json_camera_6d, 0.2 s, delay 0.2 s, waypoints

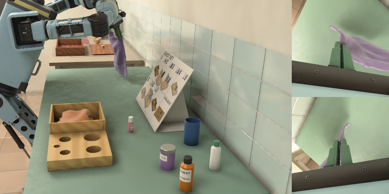R -151 -349 1962, 29 86 41, -39 50 -77, 5. L -232 -415 2128, 28 87 40, 52 21 -83, 3. Base. Camera 1391, 2 -95 -33
{"right": {"position": [-0.151, -0.349, 1.962], "rotation": [0.873, -0.061, -0.485, -0.393, 0.501, -0.771], "gripper": 0.005}, "left": {"position": [-0.232, -0.415, 2.128], "rotation": [0.804, -0.441, 0.399, 0.525, 0.209, -0.825], "gripper": 0.003}, "base": [0.000, 0.000, 0.000]}

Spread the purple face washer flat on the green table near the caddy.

{"right": {"position": [-0.165, -0.363, 1.946], "rotation": [0.855, -0.054, -0.515, -0.423, 0.502, -0.754], "gripper": 0.007}, "left": {"position": [-0.229, -0.431, 2.129], "rotation": [0.775, -0.469, 0.425, 0.560, 0.195, -0.805], "gripper": 0.000}, "base": [0.000, 0.000, -0.001]}
